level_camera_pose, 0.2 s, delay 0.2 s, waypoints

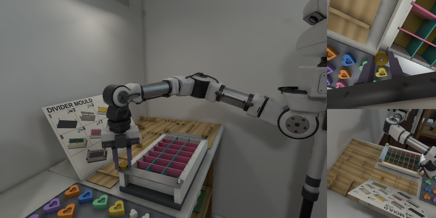R -139 308 518, 0 100 0, 97 0 22, 29. Base. Camera 397, -1 24 97, 100 3 0
R465577380500600500597500522029 B500500500

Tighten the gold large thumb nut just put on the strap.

R465577380500600500593500464022
